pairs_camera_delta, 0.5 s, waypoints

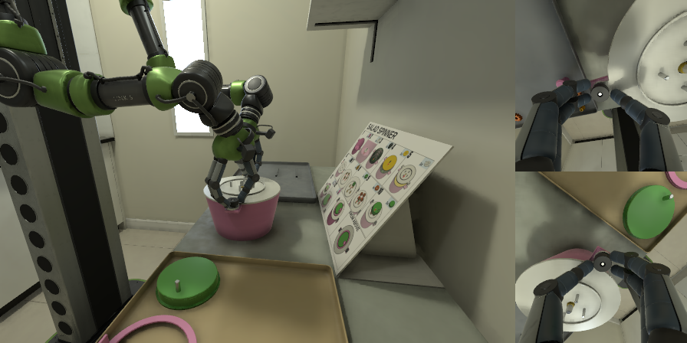R -53 57 512, -4 97 26, -86 10 -51, 23, tips 0 -19 144, 12 21 145, -12 21 146. L -26 -8 728, 3 94 33, -51 30 -80, 27, tips 0 22 145, 12 -23 147, -12 -22 146. Base. Camera 336, -1 -96 -29

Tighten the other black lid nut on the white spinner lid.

R: position x=+0 y=-1 z=+1 rotation rx=+0.2 ry=-33.2 rz=-10.0 grip=+5 thumb thumb_x=+0 thumb_y=-3 thumb_z=+1 index index_x=+0 index_y=+2 index_z=+1 middle middle_x=+0 middle_y=+2 middle_z=+0 | L: position x=+0 y=+0 z=+0 rotation rx=-0.5 ry=-20.3 rz=-6.3 grip=+4 thumb thumb_x=+0 thumb_y=+2 thumb_z=+1 index index_x=+0 index_y=+0 index_z=+0 middle middle_x=+0 middle_y=-1 middle_z=+1 | base forward=+0 left=+0 turn_left=+0.0
